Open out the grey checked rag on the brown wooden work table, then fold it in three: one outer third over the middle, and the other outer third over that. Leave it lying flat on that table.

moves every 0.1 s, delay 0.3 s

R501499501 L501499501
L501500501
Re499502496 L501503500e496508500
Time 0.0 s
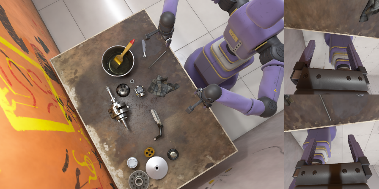C579 R524753370500600500449500586068e542714423 L566751291501600500449500586068e620711279

R502499500e498505496 L501506500e495514500
Re498507496 L501509500e495517499
R501498500e497508496 L501511501e495518499
Re497509495 L501513501e495520498
Re497511495 L502515500e495523498
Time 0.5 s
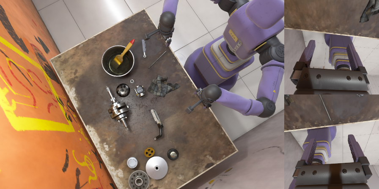C579 R524753370500600500449500586068e542715422 L566753291501600500449500586068e620714278

Re496512495 L502517500e495525498
Re496512494 L501519501e495525498
Re496514494 L501520501e494526498
Re496514493 L501520500e494526498
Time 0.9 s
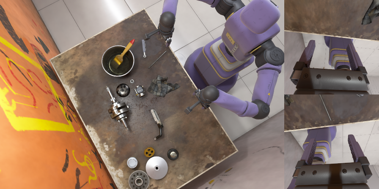C579 R524753370500600500449500586068e541719422 L566759291501600500449501586068e619723277

Re496513493 L501520500e495526498
Re496512493 L501519501e495525498
Re496512493 L501519501e495524498
Re497511493 L501518501e495524498
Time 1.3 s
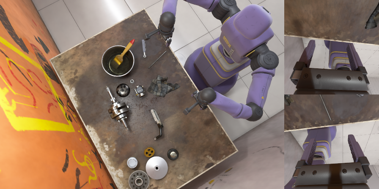C579 R524753370500600500449500586068e539725420 L566770291501600500449501586068e618737275

Re498508494 L501516501e494523498
R501501500e499507495 L501514501e494523498
Re499505496 L502511500e495520498
Re500503496 L501509500e496515499
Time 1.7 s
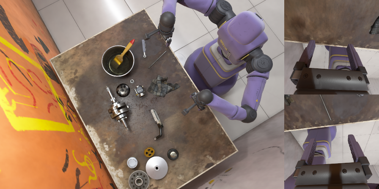C579 R524753370500600500449500586068e539729419 L566777291501600500449501586068e617745274

R502500501 L501507501e496511500
L501504501e497509500
Le496506501
hold
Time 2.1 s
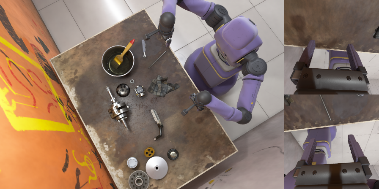C579 R524753370500600500449500586068e539731418 L566783291500600500449500586068e616754273

hold
hold
L482497507499502503492e484492505
L462495514497505507485e472483510
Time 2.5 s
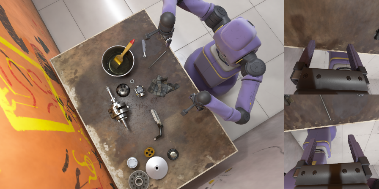C579 R524753370500600500449500586068e539731417 L566784291500600500449500586068e615756273

L455493516496505509500e468480514
L455493516496505509478e468485517
L455495516496506509500
L455497516496506509494
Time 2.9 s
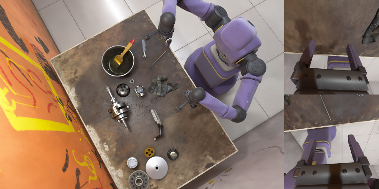C579 R524753370500600500449500586068e539731417 L553782296493600497454500589053e606750277

L455500515497505509500
L455503515497505510495
L456506516496505510500
L456507516496506510494
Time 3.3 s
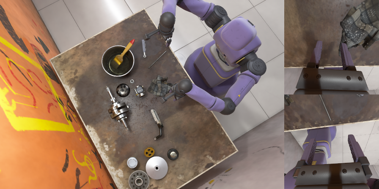C579 R524753370500600500449500586068e539731418 L535781302482598493460499592039e596747284

L456508516496506509500
L460508514496505509500
L476504509
L494500503499501503500
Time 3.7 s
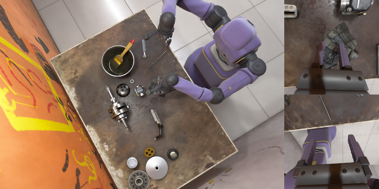C579 R524753370500600500449500586068e539731418 L514784309469595490468499595028e584748296

hold
hold
L501512499
L500524498
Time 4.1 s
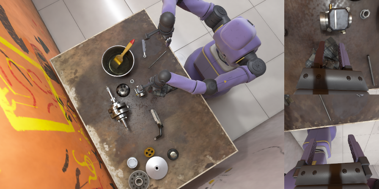C579 R524753370500600500449500586068e539731417 L505786313463592489472500596028e578748307

L500525498500500501500
L501521499
L502517500
L502513500
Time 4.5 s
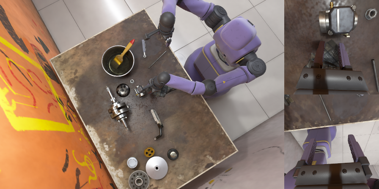C579 R524753370500600500449500586068e539731418 L505793312463592489472500596028e578751307

L502513500
hold
hold
hold
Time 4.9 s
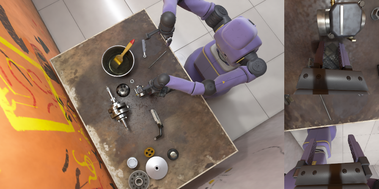C579 R524753370500600500449500586068e539731417 L504797312461591489471500596028e578755308

L502507500
L502502500500500499497
L502501500500500499500
hold
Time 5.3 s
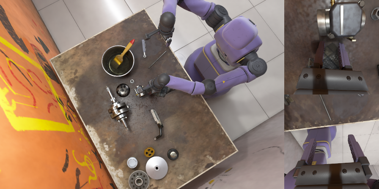C579 R524754370500600500449500586068e538732417 L504797312461592489472500596028e578755308

L503502500500500500497
hold
L503501500500500500497
hold
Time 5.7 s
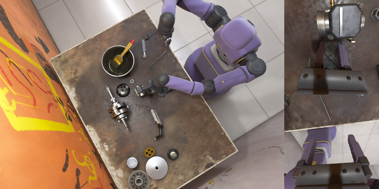C579 R523753370500600500449500586068e539731417 L504797312462592489472500596023e578754308

L503502500500500500497
hold
L503502500500500500497
hold
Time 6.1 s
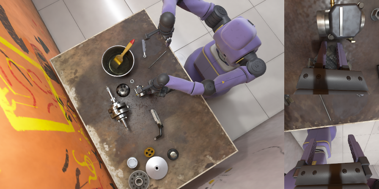C579 R524753370500600500449500586068e539731417 L504797312462592489472500596017e578754308

L503502500501500499497
hold
L503501500500500500497
hold
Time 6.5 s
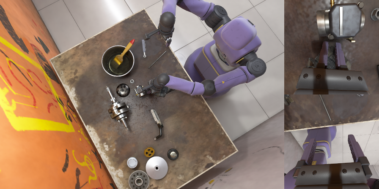C579 R524753370500600500449500586068e539731417 L504797312462592489472500596012e578754308

L503502500500500500497
hold
hold
hold
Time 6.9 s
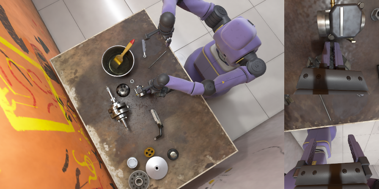C579 R524753370500600500449500586068e539731417 L504797312462592489472500596002e578754308

hold
L510487497500499500496
L516472493499499501500
L519464492499499502500
R503499499499499501497 L519463492500499502508
R507500492496494502500e501498500 L520463490499498503500
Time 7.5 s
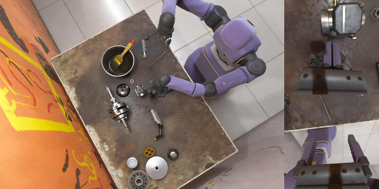C579 R523753370500600500449500586068e539731417 L506794311462592488471500596001e579753305

R512501485492488503496e502497502 L522463489498497504500
R515500482490486504500e501500503 L524461488498497504500
R515500482489486504497e500502502 L524460487498497505500
R515500482489486504500 L525461486498497505500
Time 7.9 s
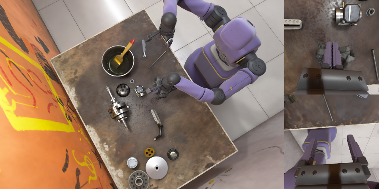C579 R525754367498600496444503583062e539731418 L514778306457589486468500595002e585746295

R515500482489486504497 L525461486498496505500
R515500482490485504500 L525460487497496505500
R515500482490485504497 L525460486497496505500
R515500482489486503500 L526460486498496505500
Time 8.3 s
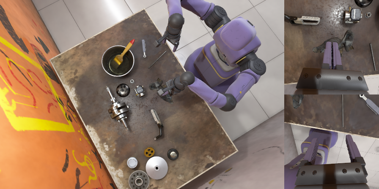C579 R531754359494598479427510567056e540731420 L524761300451585481464501593002e594739287

R515500482489486503497 L526461486498497506500
R515500482489485504500 L526463486497497505500
R515500482489485504497 L527464486497497505500
R515500482489486504500 L528466485498497505500
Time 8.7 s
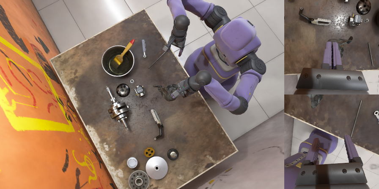C579 R537754351495593463413514547050e539733420 L534744294446580475459501591002e603733283

R516500483490486504497 L530469485498497504500
R516500483490486504500 L530470485498497504500e521490497
R516500483489486504497 L530471485498497504500e523489498
R516499483489485503500 L530472485498497504500
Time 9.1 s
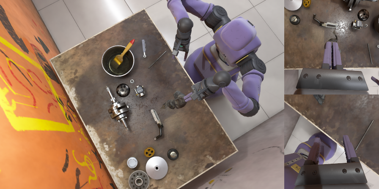C579 R545755342500585447403513522044e537736418 L547727287440574470455500589002e614727280

R515499483490485503496 L528473485498497504500
R515500483490486504500 L525476487498498503500
R516500484489486504497e498505492 L522480489498498503500
R516499485489486504500e496506492 L519485491
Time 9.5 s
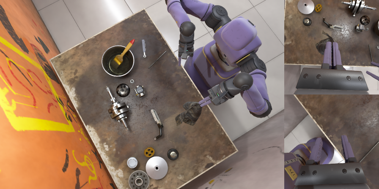C579 R550755335508576436401510500037e536738417 L559716281437570466452500588002e622723279

R515499486490487504500 L515489494499499501500
R509499491494492502500 L508494497499499501500
L503498500
R501500501
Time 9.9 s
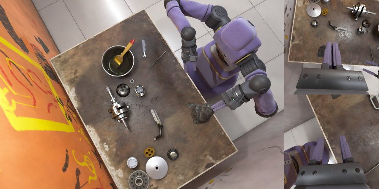C579 R557755327518567428402502478034e535740413 L567709275436567463450499586002e627722279

hold
hold
hold
hold
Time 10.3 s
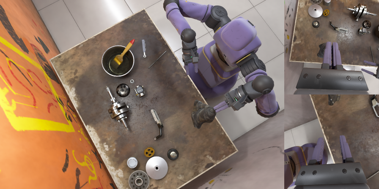C579 R558755325520564426404500474034e534741412 L569708275436567462449500586002e629722279

R501499502 L501499502
hold
hold
L501499501
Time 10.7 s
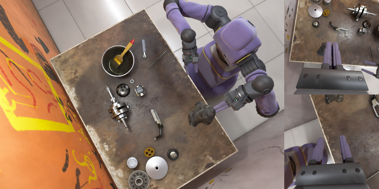C579 R558755326520564426404500474034e534741412 L569708275436567462449500586002e629722279

hold
hold
hold
hold
